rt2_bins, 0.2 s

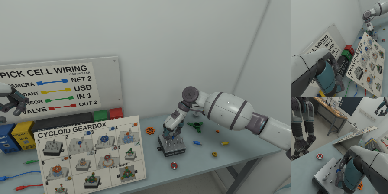R 546 -389 939, 0 0 -100, -6 100 0, 3, tips 24 40 134, 27 71 136, 9 56 78. L 643 217 1228, 0 0 -100, -65 76 0, 8, tips 24 -38 133, 26 -79 136, 9 -54 93. Base. Camera 129 -38 1553, 75 -35 -56, -42 -91 0

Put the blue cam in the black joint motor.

0 128 128 126 128 128 128 255 128 128 128 128 128 128 128 128 128 128 128 128 128 128 128 237 128 128 128 128 128 128 128 128 128 128 128 128
